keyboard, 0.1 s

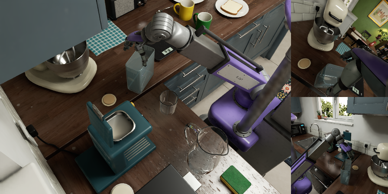R -42 724 681, -4 100 -5, -67 1 74, 93, tips 15 -10 122, 21 103 119, 4 105 123, -13 105 119, -28 101 98. Camera 952, 0 83 55, 100 0 0

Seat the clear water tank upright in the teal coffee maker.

> d3 f1 w6 k1 q2 j1
